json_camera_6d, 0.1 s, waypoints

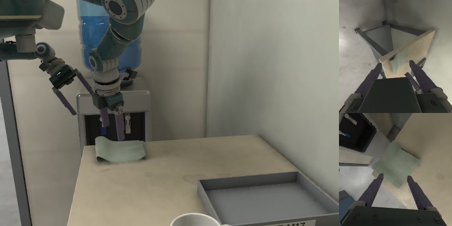R -162 47 921, -1 79 62, 65 47 -59, 68. L -292 -32 1088, 62 78 -10, 78 -62 -5, 80. Camera 409, 0 -96 -30
{"right": {"position": [-0.162, 0.047, 0.921], "rotation": [0.760, -0.397, 0.516, 0.650, 0.475, -0.593], "gripper": 0.068}, "left": {"position": [-0.292, -0.032, 1.088], "rotation": [0.105, 0.044, 0.993, 0.780, -0.623, -0.054], "gripper": 0.080}}

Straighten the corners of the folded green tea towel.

{"right": {"position": [-0.185, 0.047, 0.946], "rotation": [0.815, -0.322, 0.483, 0.580, 0.467, -0.668], "gripper": 0.073}, "left": {"position": [-0.299, -0.034, 1.091], "rotation": [0.102, 0.046, 0.994, 0.782, -0.621, -0.052], "gripper": 0.080}}
